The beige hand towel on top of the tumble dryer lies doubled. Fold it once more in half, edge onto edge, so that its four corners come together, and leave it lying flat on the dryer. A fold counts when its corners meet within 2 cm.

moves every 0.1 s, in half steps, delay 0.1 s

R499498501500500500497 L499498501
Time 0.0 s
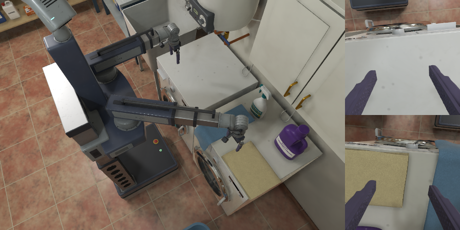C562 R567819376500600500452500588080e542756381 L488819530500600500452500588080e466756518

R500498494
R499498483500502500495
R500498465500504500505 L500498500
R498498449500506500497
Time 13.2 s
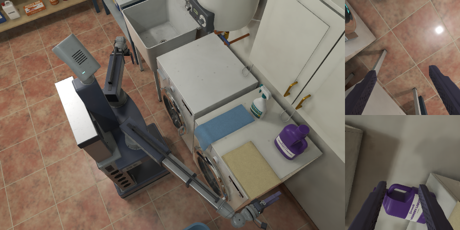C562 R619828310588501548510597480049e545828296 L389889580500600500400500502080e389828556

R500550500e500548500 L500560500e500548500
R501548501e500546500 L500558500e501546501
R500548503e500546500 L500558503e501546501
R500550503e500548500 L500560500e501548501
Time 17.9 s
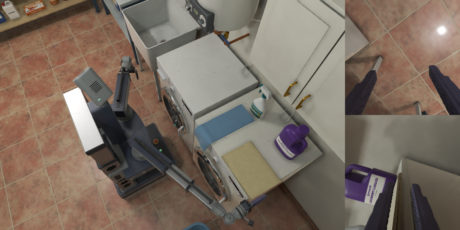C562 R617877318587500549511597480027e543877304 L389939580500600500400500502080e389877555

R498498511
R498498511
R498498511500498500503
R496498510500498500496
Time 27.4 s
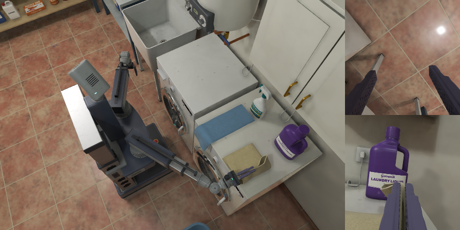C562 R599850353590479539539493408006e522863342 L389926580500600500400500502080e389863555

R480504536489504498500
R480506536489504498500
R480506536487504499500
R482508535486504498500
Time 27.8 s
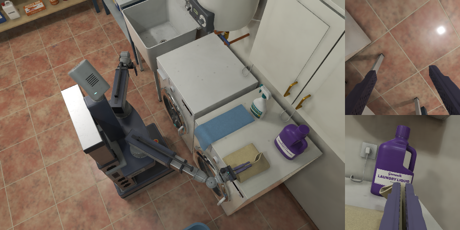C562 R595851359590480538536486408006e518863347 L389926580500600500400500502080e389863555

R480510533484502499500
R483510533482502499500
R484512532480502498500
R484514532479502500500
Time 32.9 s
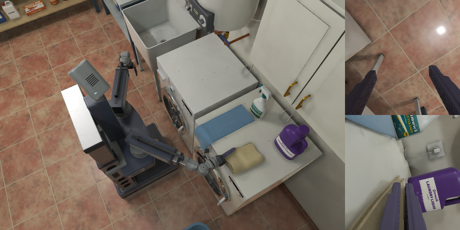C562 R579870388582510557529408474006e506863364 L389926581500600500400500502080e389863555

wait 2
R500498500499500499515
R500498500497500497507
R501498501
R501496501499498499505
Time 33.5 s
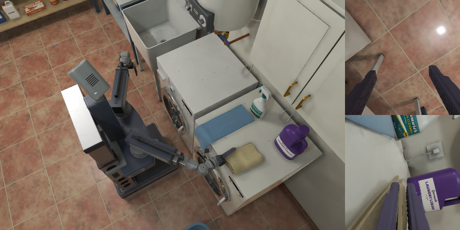C562 R579869388582510556528407475013e505863364 L389926581500600500400500502080e389863555

R501496501499498499500
R500496500497500497500
R500498503
R500498503499500499500
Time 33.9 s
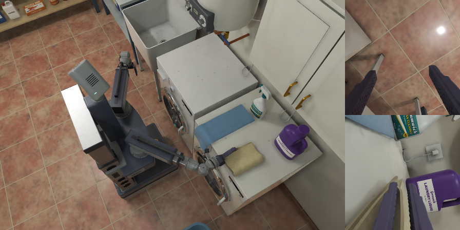C562 R579869389582509557527407476016e506863364 L389926581500600500400500502080e389863555

hold
R500498500
R499498501499500499500
R499498504
R496498507499502499500
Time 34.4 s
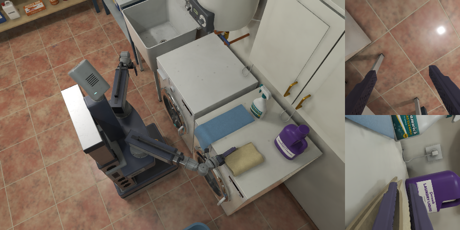C562 R579869389582509557526406477016e505863364 L389926581500600500400500502080e389863555

R493498510497502497500
R491498516
R491498516497500497500
R491498516
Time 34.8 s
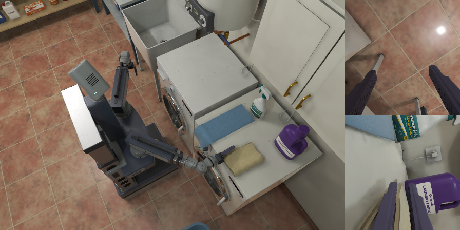C562 R577868392583508556524405479016e503863367 L389926581500600500400500502080e389863555

R491496516
R492496517501502499500
R494494516
R494494513501500499500
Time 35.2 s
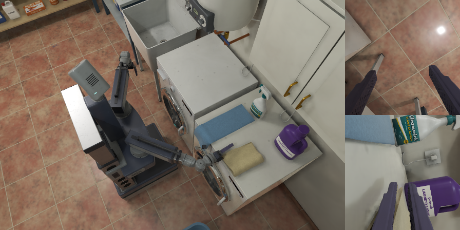C562 R576868395583507555523405478016e501863370 L389926581500600500400500502080e389863555

R495496512
R498496509
R497496506
R499498501500500500500
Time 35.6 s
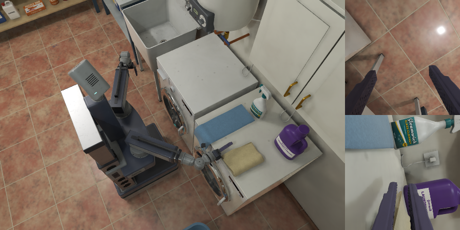C562 R575867397583506555522405478016e500863371 L389926581500600500400500502080e389863555

hold
hold
R501494499503500500500
R504490496504500498500
R505484488508500497500
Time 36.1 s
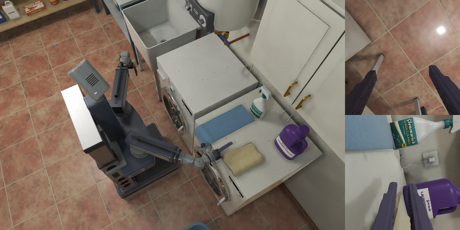C562 R575867397583506555522405477016e500863371 L389926581500600500400500502080e389863555

R506480481513502498500
R503478476517502499500
R502478472518502501500
R499480469521500503500
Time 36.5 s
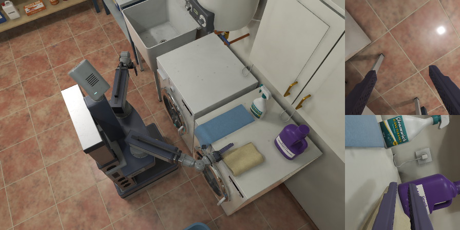C562 R576862392584499555521408466016e501863368 L389926581500600500400500502080e389863555

R499486469522500506500
R495490463523502510500
R493496461525502514500
R488498454528502517500
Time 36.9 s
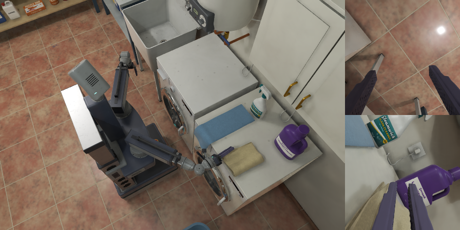C562 R575861384584496554527417451016e500863363 L389926581500600500400500502080e389863555

R482500451531502520500
R476502449532502521500
R475502447534502523500
R474502449532502521500
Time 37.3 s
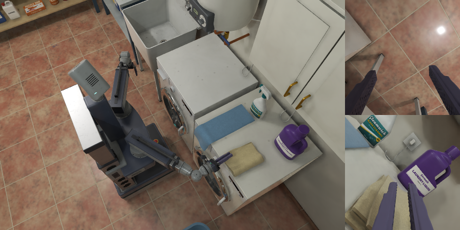C562 R571861375585496552536432436016e497863357 L389926581500600500400500502080e389863555

R474502452532502521500
R474506454529502521500
R475510456529502521500
R475512456528504523500
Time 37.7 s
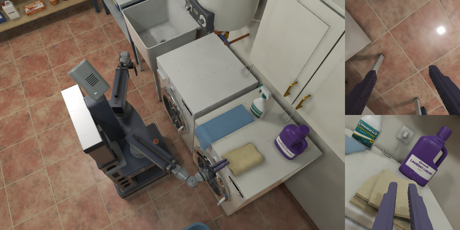C562 R565862364587499550545457422016e491863349 L389926581500600500400500502080e389863555

R474514457527504524500
R473514464524502522500
R473514470521502519500
R473512473519502518500
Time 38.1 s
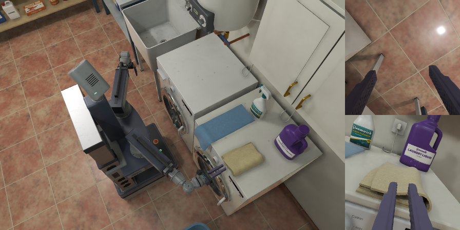C562 R559865356587503548548478415016e487863343 L389926580500600500400500502080e389863555

R473512476518502516500
R476512478515502513500
R478510480512502514500
R481510482510500512500
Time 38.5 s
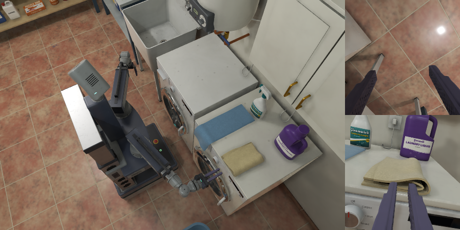C562 R554867352588507548548492413016e483863341 L389926580500600500400500502080e389863555

R485508487508500510500
R490506493505500507500
R494502497504500504500
R497500497
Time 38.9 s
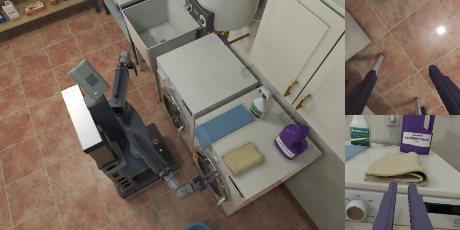C562 R551869350587509548548499413016e481863339 L389926580500600500400500502080e389863555

R499500499
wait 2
L503500500
R501510501e499510501 L503510500e501510501
R501524501e499526501 L500524500e501526501
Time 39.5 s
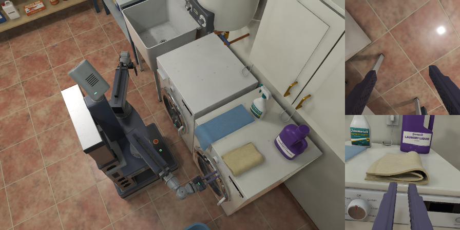C562 R551869349587510548548500413016e480864338 L389926580500600500400500502080e389864555

R501536501e499538501 L500536500e500538500
R500536500e499538501 L500536500e501538501
R500524500 L501524501
hold
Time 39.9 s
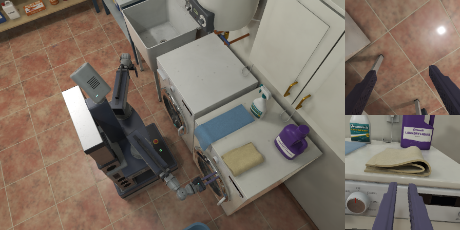C562 R551876349587509548548500413016e480870338 L389933580500600500400500502080e389870555

hold
L500498500
hold
hold
R506492500500500497495
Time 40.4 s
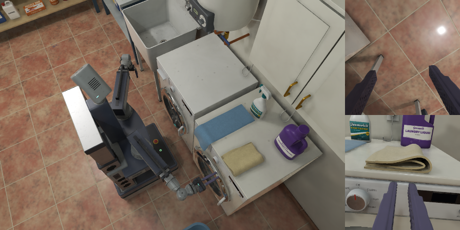C562 R551877349587509548548500413016e480870338 L389933580500600500400500502080e389870555

R513484501503502494500
R521472503507502490500
R529462504508500485500
R534456504508500483497
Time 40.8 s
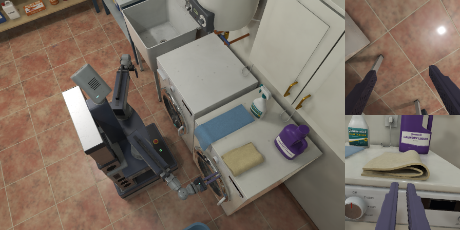C562 R555872350588502548548500412011e483870338 L389933580500600500400500502080e389870555

R537458504508500483496
R538460505509502484500
R540462504508502485500
R544464505508502485500
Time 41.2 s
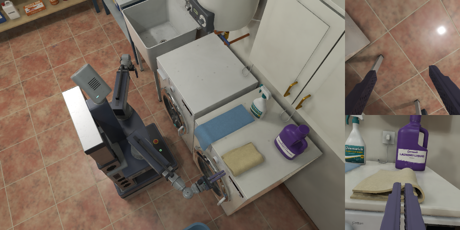C562 R562864351588489547547500412005e490870339 L389933580500600500400500502080e389870555

R548468506506500487500
R551474506507500490500
R553478507505502491500
R557482509504502493500
